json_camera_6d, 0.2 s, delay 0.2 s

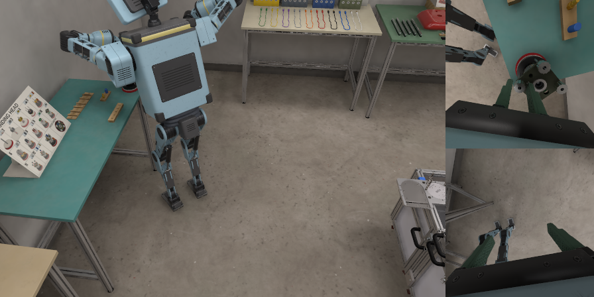R -211 -671 2304, 1 73 69, 84 -38 39, 110. L -575 -481 2179, 2 72 69, -80 -41 44, 29. Base. Camera 2107, -2 -72 -70
{"right": {"position": [-0.211, -0.671, 2.304], "rotation": [-0.548, -0.571, 0.611, 0.837, -0.382, 0.392], "gripper": 0.110}, "left": {"position": [-0.575, -0.481, 2.179], "rotation": [-0.601, 0.562, -0.569, -0.799, -0.405, 0.444], "gripper": 0.029}, "base": [0.000, 0.000, 0.000]}

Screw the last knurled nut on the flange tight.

{"right": {"position": [-0.211, -0.671, 2.304], "rotation": [-0.548, -0.572, 0.611, 0.837, -0.382, 0.392], "gripper": 0.110}, "left": {"position": [-0.575, -0.481, 2.179], "rotation": [0.247, 0.672, -0.698, -0.969, 0.183, -0.167], "gripper": 0.029}, "base": [0.000, 0.000, 0.000]}
